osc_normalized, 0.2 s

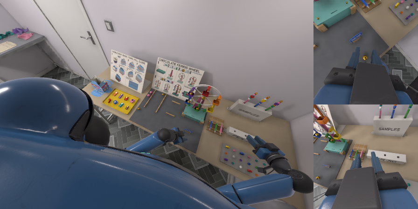R 480 -393 218, 80 28 -53, 33 -94 0, 33. L 364 -45 92, 45 -51 -74, -76 -65 -1, 36. Base. Camera 93 31 823, 49 24 -84, 44 -90 0

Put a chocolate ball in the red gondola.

[0.000, 0.000, 0.000, 0.000, 0.000, 0.000, 0.30, -0.028, -0.004, -0.123, 0.008, 0.012, -0.035, 0.23, 0.000, 0.000, 0.000]
